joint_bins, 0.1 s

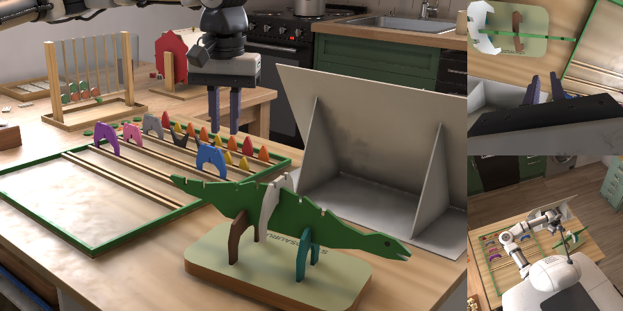R joints -12 99 85 106 81 92 63, 607 -319 205, 0 0 -100, -40 92 0, 21. Torso joints 649. Base. Camera -56 -838 487, 74 56 -37, 60 -80 0

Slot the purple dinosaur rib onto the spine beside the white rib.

115 128 127 135 128 127 123 49 128 128 128 128
